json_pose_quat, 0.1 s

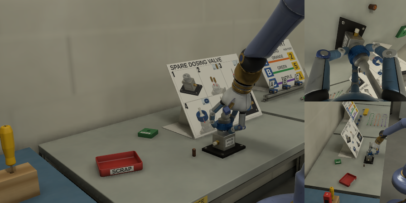R 372 -252 89, 36 -22 -91, 77 -47 42, 48, tips 0 -24 144, 32 18 146, -30 17 146. Camera 57 733 443, 50 -83 -25, -86 -51 -4
{"arm": {"position": [0.372, -0.252, 0.089], "rotation": [0.189, 0.852, 0.477, 0.105], "gripper": 0.048, "thumb": [0.000, -0.024, 0.144], "index": [0.032, 0.018, 0.146], "middle": [-0.030, 0.017, 0.146]}}

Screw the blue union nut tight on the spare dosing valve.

{"arm": {"position": [0.373, -0.248, 0.087], "rotation": [0.199, 0.915, 0.342, 0.075], "gripper": 0.033, "thumb": [0.000, -0.018, 0.142], "index": [0.008, 0.007, 0.138], "middle": [-0.007, 0.006, 0.137]}}
